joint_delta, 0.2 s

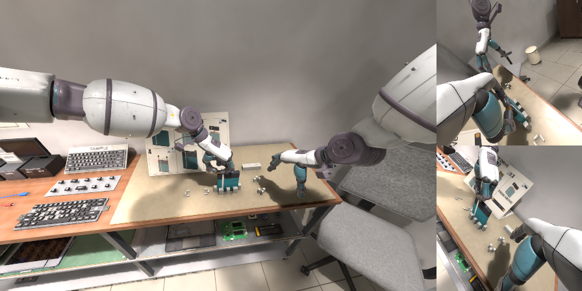R joints 4 147 -23 140 151 19 -24, 491 -367 142, 0 0 -100, 97 23 0, 119, tips 21 -14 152, 30 130 154, 6 130 154. L joints 131 20 -119 99 -42 40 119, 602 -132 132, 1 0 -100, 37 93 0, 0, tips 24 -44 133, 27 -71 135, 9 -54 83. Torso joints 472. Camera 204 -22 587, 77 -21 -61, -26 -97 0

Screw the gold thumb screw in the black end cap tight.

R501498498500498499500500t500500500i500500500m500500500 L433456578398514739251500t501493497i501508497m500500497
